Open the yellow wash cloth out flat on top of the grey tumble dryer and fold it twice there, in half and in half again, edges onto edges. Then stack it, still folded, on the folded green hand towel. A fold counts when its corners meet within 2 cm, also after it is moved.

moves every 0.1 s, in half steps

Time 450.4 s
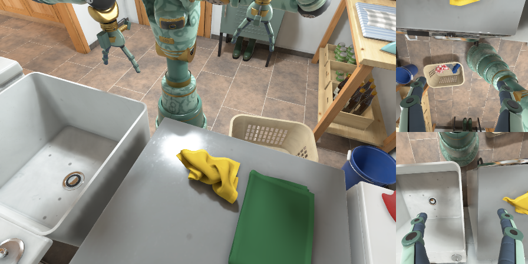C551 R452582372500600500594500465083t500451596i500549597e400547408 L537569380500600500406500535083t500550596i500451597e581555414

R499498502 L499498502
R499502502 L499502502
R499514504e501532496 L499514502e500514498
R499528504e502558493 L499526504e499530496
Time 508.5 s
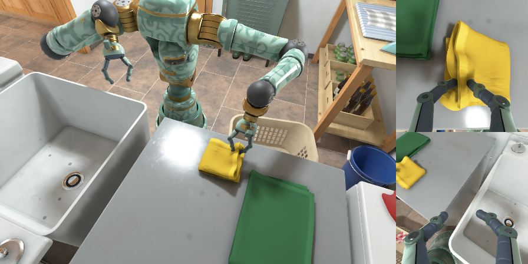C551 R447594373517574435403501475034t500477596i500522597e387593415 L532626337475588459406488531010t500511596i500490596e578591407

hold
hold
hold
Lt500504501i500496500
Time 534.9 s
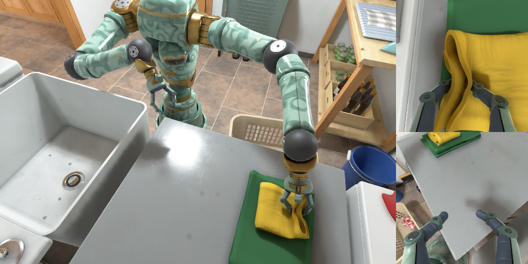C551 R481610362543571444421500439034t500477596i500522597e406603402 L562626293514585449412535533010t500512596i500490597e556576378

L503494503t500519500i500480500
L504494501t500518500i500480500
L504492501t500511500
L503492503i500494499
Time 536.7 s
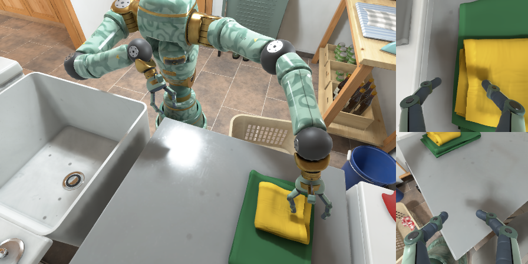C551 R481610362543571444421500439034t500477596i500522597e406603402 L567622291514585449412535533049t500530596i500470596e554575376

L526458514497500513500
L536454530493502522500
L544454543490504533500
L548456550489504540500
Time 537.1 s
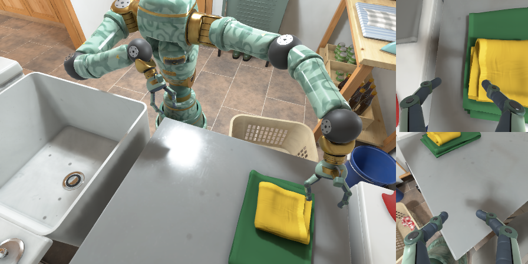C551 R481610362543571444421500439034t500477596i500522597e406603402 L575613296499584445408520533049t500530596i500470596e561575382

L543460549489504538500
L532468537491502529500
L519480526495502520500
L508490516
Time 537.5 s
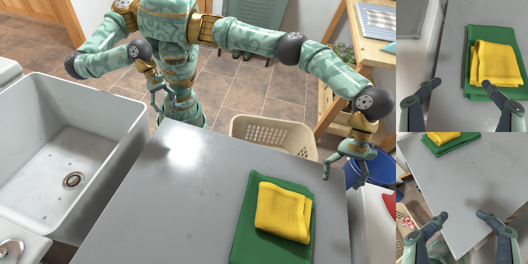C551 R481610362543571444421500439034t500477596i500522597e406603402 L582606304479577440406501535049t500530596i500470596e568577389

L500494508499500502500
hold
hold
L494502501500492502500t500506500i500494500
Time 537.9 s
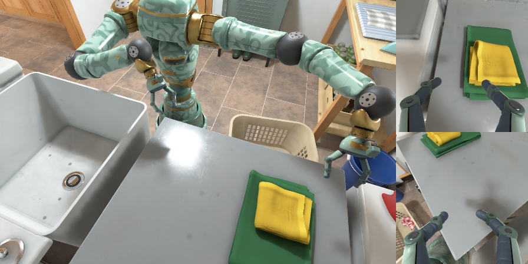C551 R481610362543571444421500439034t500477596i500522597e406603402 L582606304478577440406500535049t500530596i500470596e568577389

L489508497501486504500
L482512492501478506500
L477516489502470508500i500498500
L477518489502468510500
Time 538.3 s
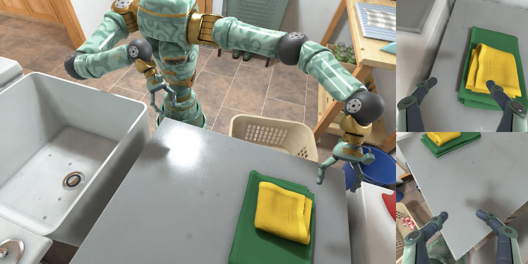C551 R481610362543571444421500439034t500477596i500522597e406603402 L579609302484577438402495518061t500536596i500464597e569577390

L476518487502468510500
L476518487502468508500
L478518487502468508500
L478518487502468510500
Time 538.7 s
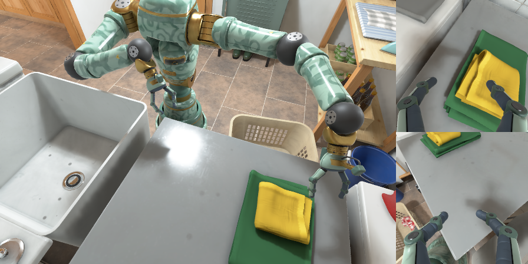C551 R481610362543571444421500439034t500477596i500522597e406603402 L575614298495577437401488494061t500536596i500464597e567577388

L476518487504468509500
L476518487504466509500
L476518487502466508500
L479518489502468508500
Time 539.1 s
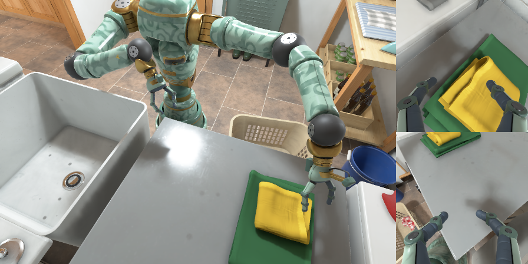C551 R481610362543571444421500439034t500477596i500522597e406603402 L570619294505579439407482469061t500536596i500464597e562575383

L481518490502472508500
L486518493501480506500
L489518499501490504500
L495518503500496502500
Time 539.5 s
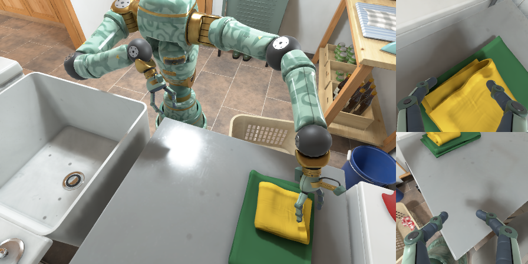C551 R481610362543571444421500439034t500477596i500522597e406603402 L567624292511580441413479455061t500536596i500464597e558575379

L499518504
L499514504
L497510505
L497504505
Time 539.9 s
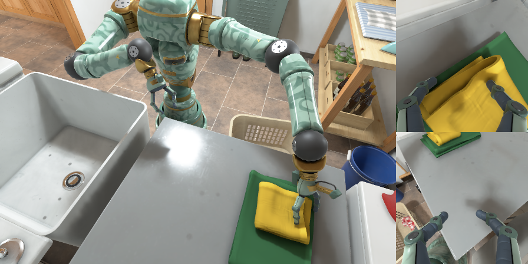C551 R481610362543571444421500439034t500477596i500522597e406603402 L568627292511580441414478454061t500536596i500464597e558576379

hold
hold
L497498505500494498500t500504500i500497500
L495498505501488496500
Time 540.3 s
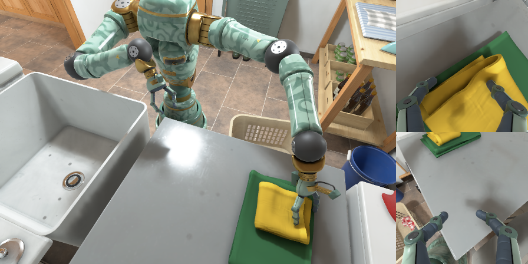C551 R481610362543571444421500439034t500477596i500522597e406603402 L567628292512580442415479453062t500537597i500463597e557576378

L495496505501484496500
L497496505501480498500
L495496505501478498500
L495496505501478498500
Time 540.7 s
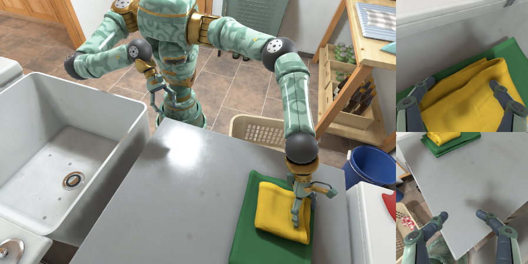C551 R481610362543571444421500439034t500477596i500522597e406603402 L567628292523580445422481441068t500540596i500461597e554574377

L495496505501478498500
L496498507501480498500
hold
hold
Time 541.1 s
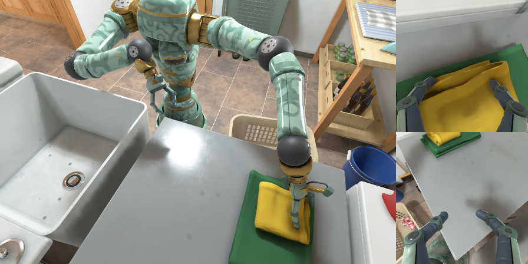C551 R481610362543571444421500439034t500477596i500522597e406603402 L567628292531581449430483431068t500540596i500461597e551573375

L499496504
hold
hold
L499498502503498497500
L497500503505498495500
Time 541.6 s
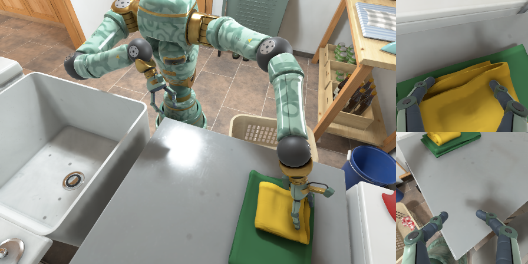C551 R481610362543571444421500439034t500477596i500522597e406603402 L567628292532581451430485430068t500540596i500461597e550573374

L497502503505500495500
L497500505505500495500
L499498504
L499498504
